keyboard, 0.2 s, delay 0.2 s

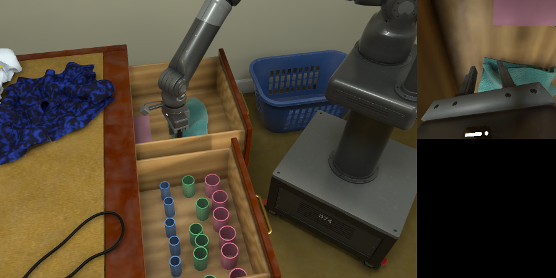R -109 936 892, -4 100 -1, -44 -1 90, 46. Camera 977, 0 73 69, 100 0 0

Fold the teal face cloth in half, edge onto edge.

> d6 r1 w9 e7 l1
